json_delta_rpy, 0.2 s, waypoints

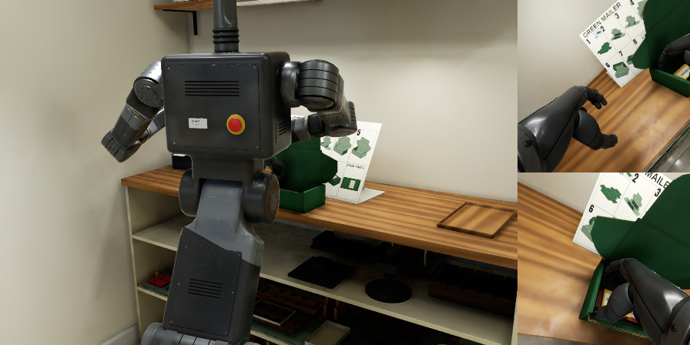R 459 84 880, 12 17 -98, 90 -43 3, 57, tips 15 11 125, 24 83 125, 6 83 126, -10 40 66, -21 40 59. L 510 307 985, 5 -12 -99, -85 51 -10, 62, tips 15 -8 125, 24 -86 126, 6 -86 125, -10 -41 66, -21 -39 60. Base. Camera -1148 -539 1367, 90 37 -25, 37 -93 -3

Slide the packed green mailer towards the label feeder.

{"right": {"position": {"x": -0.7, "y": -0.2, "z": 0.4}, "grip": 0.60, "thumb": {"thumb_x": 0.3, "thumb_y": -0.1, "thumb_z": 0.2}, "index": {"index_x": 0.0, "index_y": -0.2, "index_z": 0.8}, "middle": {"middle_x": 0.0, "middle_y": -0.2, "middle_z": 0.0}, "ring": {"ring_x": 0.0, "ring_y": 0.0, "ring_z": 0.2}, "little": {"little_x": 0.3, "little_y": -0.1, "little_z": -0.6}}, "left": {"position": {"x": -0.6, "y": -0.6, "z": 0.6}, "thumb": {"thumb_x": 0.0, "thumb_y": 0.2, "thumb_z": 0.0}, "index": {"index_x": 0.4, "index_y": 0.6, "index_z": 0.1}, "middle": {"middle_x": 0.0, "middle_y": -0.1, "middle_z": 0.0}, "little": {"little_x": 0.5, "little_y": 0.0, "little_z": -0.8}}, "base": {"forward": 1.9, "left": 7.9, "turn_left": 0.0}}
